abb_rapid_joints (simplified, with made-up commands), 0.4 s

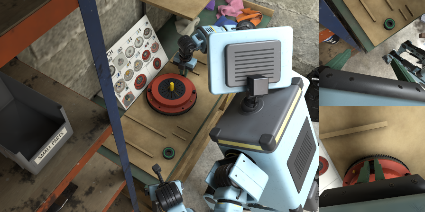R joints 134 40 -93 99 -82 92 -36, 537 -199 71, 0 0 -100, -100 -7 0, 14. L joints 149 115 -78 138 119 -93 -15, 289 398 154, 33 -35 -88, -72 -70 0, 110. Torso joints 299. Base. Camera 89 724 1237, 31 -48 -82, -84 -55 0
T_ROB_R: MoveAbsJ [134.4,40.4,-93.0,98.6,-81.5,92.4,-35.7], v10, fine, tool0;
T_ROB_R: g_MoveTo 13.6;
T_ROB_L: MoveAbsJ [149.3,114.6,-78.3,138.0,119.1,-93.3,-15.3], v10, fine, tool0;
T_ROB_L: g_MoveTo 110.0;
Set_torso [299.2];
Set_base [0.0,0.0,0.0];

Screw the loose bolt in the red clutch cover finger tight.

T_ROB_R: MoveAbsJ [136.1,40.6,-95.8,99.8,-80.5,90.5,-3.5], v30, fine, tool0;
T_ROB_R: g_MoveTo 0.0;
T_ROB_L: MoveAbsJ [149.2,114.8,-78.7,138.2,118.8,-93.0,-15.5], v10, fine, tool0;
Set_torso [301.4];
